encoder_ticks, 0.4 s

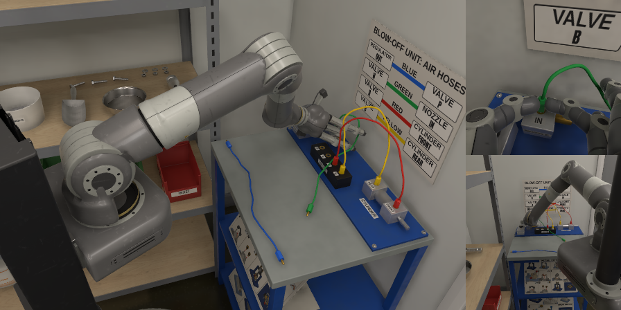R joints 16 69 33 88 46 -57 60, 881 14 76, 86 -23 -46, -25 -97 0, 6, tips 0 -17 161, 30 95 176, 0 12 163, -30 95 176. Torso joints 855. Base. Camera -124 -590 870, 51 58 -64, 75 -66 1
2231,2829,2423,3054,2575,1398,2729,6,0,-17,161,30,95,176,0,12,163,-30,95,176,855,0,0,2048

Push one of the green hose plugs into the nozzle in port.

2224,2836,2418,3047,2597,1425,2705,0,0,5,145,30,95,176,0,-21,139,-30,95,176,854,0,0,2048
